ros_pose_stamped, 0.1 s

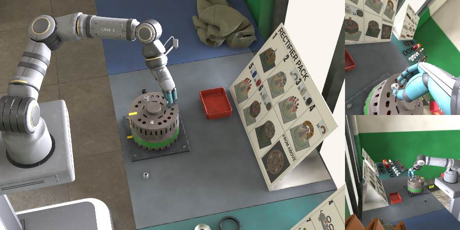R 494 9 143, 0 1 -100, 18 -98 -1, 21, tips 13 22 104, 20 56 105, 6 57 105. Base. Camera 315 -1001 1279, 12 64 -76, 98 -21 -2
pose: {position: {x: 0.4940, y: 0.0087, z: 0.1431}, orientation: {x: -0.996, y: -0.090, z: 0.002, w: 0.004}}
gripper: {position: 0.0213}
thumb: {thumb_x: 0.0129, thumb_y: 0.0223, thumb_z: 0.1041}
index: {index_x: 0.0197, index_y: 0.0559, index_z: 0.1050}
middle: {middle_x: 0.0056, middle_y: 0.0566, middle_z: 0.1048}
base: {forward: 0.0000, left: 0.0000, turn_left: 0.000}

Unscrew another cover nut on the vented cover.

pose: {position: {x: 0.4947, y: 0.0093, z: 0.1428}, orientation: {x: -0.987, y: 0.162, z: 0.002, w: 0.000}}
gripper: {position: 0.0210}
thumb: {thumb_x: 0.0130, thumb_y: 0.0224, thumb_z: 0.1040}
index: {index_x: 0.0196, index_y: 0.0558, index_z: 0.1050}
